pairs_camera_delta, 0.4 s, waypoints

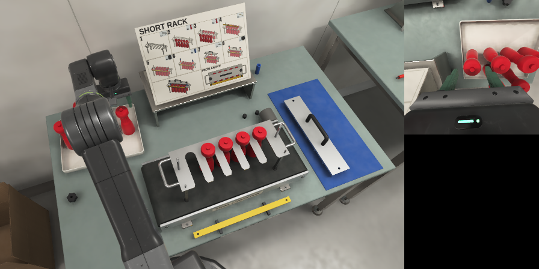R -308 -105 1100, -1 50 86, -94 30 -18, 64. Base. Camera 1082, 1 -50 -87

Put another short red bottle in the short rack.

position x=-2 y=+13 z=+27 rotation rx=+0.1 ry=+0.0 rz=+0.1 | base forward=+0 left=+0 turn_left=+0.0
